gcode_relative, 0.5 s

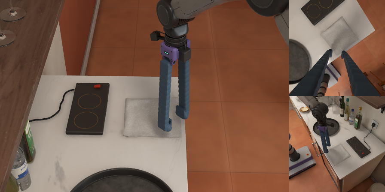R 459 -662 988, -2 1 -100, -69 -72 0, 57. Camera 508 482 2085, 3 -75 -66, -100 -3 -1

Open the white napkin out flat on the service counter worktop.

G91 G1 X4.0 Y-1.9 Z-4.8 A0.1 B-0.3 C-0.6 S56.5
